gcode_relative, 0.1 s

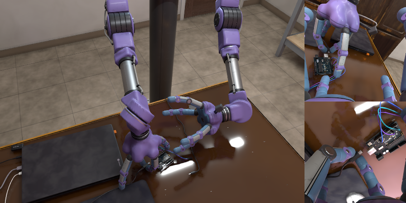R 771 -243 23, 8 7 -99, 83 54 10, 7, tips 0 -13 178, 116 0 177, 1 13 178, -116 0 177. L 691 -117 125, 7 -100 -3, -37 -6 93, 195, tips 0 110 179, 110 0 179, 0 -110 178, -110 0 179. Camera 1271 -327 904, -67 14 -73, 20 98 1

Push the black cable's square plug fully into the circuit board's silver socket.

T1 G91 G1 X2.4 Y2.1 Z-0.9 A0.0 B0.0 C0.5 S0.0
T2 G91 G1 X0.9 Y-2.3 Z-3.2 A0.0 B0.0 C0.9 S195.4
